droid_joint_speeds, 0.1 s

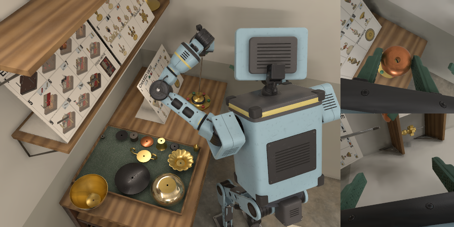R joints 63 26 -33 138 18 -34 -60, 477 -35 341, 63 70 34, -23 -25 94, 110. L joints 134 39 -57 106 84 -100 45, 528 163 404, 58 -22 -78, -35 -94 0, 48. Torso joints 366. Base. Camera -591 700 1274, 64 -21 -74, -32 -95 -1

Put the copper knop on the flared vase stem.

[-0.01, 0.01, 0.00, 0.00, 0.00, 0.01, 0.00, 0.00, -0.01, -0.21, -0.13, -0.13, -0.20, 0.02, 0.04, 0.65, 0.001, 0.000, 0.000, 0.00]
